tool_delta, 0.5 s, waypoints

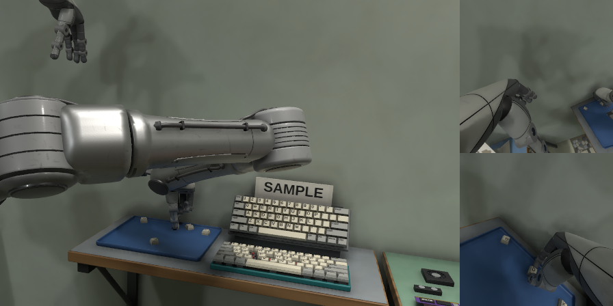R -122 387 1087, 0 100 0, 6 0 100, 4, tips 16 37 134, 17 67 136, 6 47 80, -11 44 71. L -376 -34 1003, 0 100 0, -5 0 -100, 104, tips 9 10 133, 25 -112 135, 6 -113 135, -11 -113 131. Base. Camera 407, 1 17 99, 100 -6 0

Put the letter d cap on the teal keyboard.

R500500494500500498496t500504499i500496499m500500497r500500497 L501500499500500500500 B500500500
